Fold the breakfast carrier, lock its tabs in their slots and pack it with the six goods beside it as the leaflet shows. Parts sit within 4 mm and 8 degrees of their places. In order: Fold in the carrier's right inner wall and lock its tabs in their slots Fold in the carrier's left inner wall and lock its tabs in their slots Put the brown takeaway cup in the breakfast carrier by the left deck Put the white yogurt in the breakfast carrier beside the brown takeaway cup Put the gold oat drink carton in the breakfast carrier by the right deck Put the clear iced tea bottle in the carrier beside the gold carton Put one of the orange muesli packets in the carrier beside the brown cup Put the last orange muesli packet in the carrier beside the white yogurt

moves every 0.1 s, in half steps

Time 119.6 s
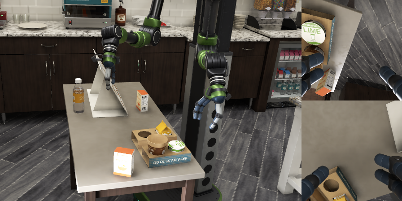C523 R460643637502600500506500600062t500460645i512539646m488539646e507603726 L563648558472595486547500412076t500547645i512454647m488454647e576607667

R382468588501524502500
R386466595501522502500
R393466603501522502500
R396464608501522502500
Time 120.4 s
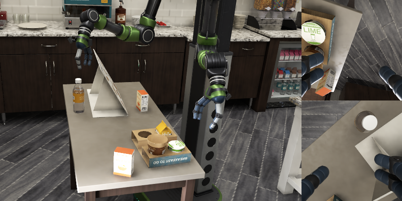C523 R425632673501600499532501595062t500460645i512539646m488539646e499603735 L563648558472595486547500412076t500547645i512454647m488454647e576607667

R437522603501518502500
R455562579503512501500
R474582547
R490576522501504502500
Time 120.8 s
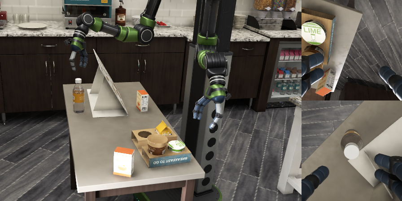C523 R417641685501600500538500592062t500460645i512539646m488539646e498604739 L563648558472595486547500412076t500547645i512454647m488454647e576607667

R498550508
hold
R503506501
hold
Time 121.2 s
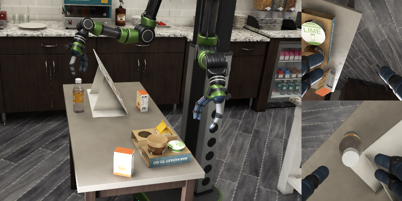C523 R417646686500600500539500592062t500460645i512539646m488539646e500604740 L563648558472595486547500412076t500547645i512454647m488454647e576607667

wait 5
R503500501
hold
hold
hold
R500526500t500495500i500505500m500505500
